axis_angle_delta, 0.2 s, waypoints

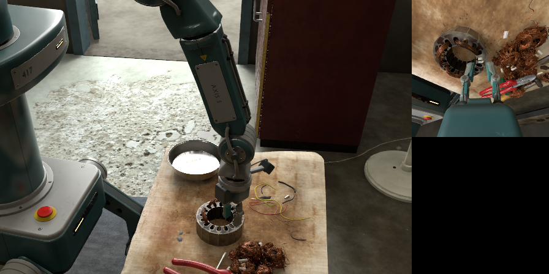R 532 18 471, 0 0 -100, 80 -60 0, 22. Camera 632 -739 1233, -17 79 -58, 97 22 2

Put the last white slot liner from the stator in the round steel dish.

position: 0.0 0.0 -1.3; rotation: 0.47 0.88 0.08 0.4
